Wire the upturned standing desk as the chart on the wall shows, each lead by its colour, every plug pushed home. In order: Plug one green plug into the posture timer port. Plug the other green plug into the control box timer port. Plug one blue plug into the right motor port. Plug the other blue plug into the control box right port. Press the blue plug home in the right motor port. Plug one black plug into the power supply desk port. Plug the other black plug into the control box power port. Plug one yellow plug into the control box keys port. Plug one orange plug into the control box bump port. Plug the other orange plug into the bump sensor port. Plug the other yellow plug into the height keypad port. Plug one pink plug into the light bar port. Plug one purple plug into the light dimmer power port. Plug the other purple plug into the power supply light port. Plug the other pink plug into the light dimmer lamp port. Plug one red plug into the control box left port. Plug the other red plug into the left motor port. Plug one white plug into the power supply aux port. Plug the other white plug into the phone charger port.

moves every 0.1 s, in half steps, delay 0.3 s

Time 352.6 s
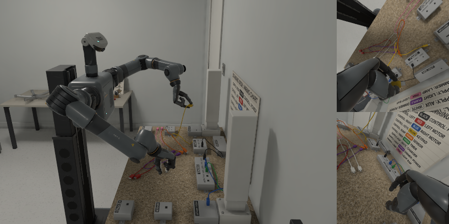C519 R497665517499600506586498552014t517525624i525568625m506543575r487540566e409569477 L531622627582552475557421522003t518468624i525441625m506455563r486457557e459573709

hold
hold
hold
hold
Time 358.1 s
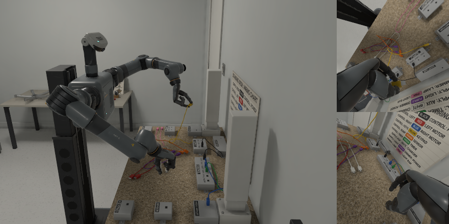C519 R497665517499600506586498552014t517525624i525568625m506543575r487540566e409569477 L531621627581552474557421522004t518468624i525442625m506455563r486457557e459573709

hold
hold
hold
hold
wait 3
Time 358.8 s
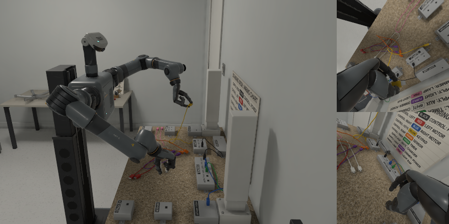C519 R497665517499600506586498552014t517525624i525568625m506543575r487540566e409569477 L531621627581552474557421522004t518468624i525442625m506455563r486457557e459573709

hold
hold
hold
hold
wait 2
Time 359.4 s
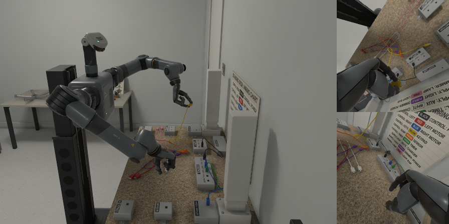C519 R497665517499600506586498552014t517525624i525568625m506543575r487540566e409569477 L531621627581552474557421522004t518468624i525442625m506455563r486457557e459573709

hold
hold
hold
hold
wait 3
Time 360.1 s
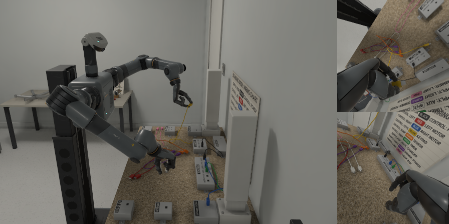C519 R497665517499600506586498552014t517525624i525568625m506543575r487540566e409569477 L531621627581552474557421522004t518468624i525442625m506455563r486457557e459573709

hold
hold
hold
hold
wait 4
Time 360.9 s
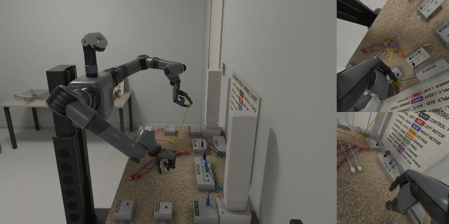C519 R497665517499600506586498552014t517525624i525568625m506543575r487540566e409569477 L531621627581552474557421522004t518468624i525442625m506455563r486457557e459573709

hold
hold
hold
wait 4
R498488507e496498501
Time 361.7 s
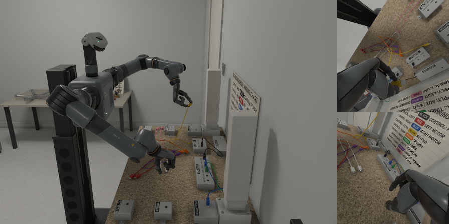C519 R497665517499600506586498552014t517525624i525568625m506543575r487540566e409569477 L531621627581552474557421522004t518468624i525442625m506455563r486457557e459573709

R496476519 Le497494499
R497466542500498500500
R491470561500494500500
R488480580500486500500
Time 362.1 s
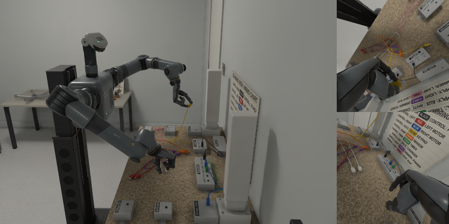C519 R497665517499600506585498552014t517525624i525568625m506543575r487540566e408569478 L531621627581552474557421522004t518468624i525442625m506455563r486457557e459573709

R488484590500482500500
R490488590499480498500
R489490588497478497500
R488492590497476497500
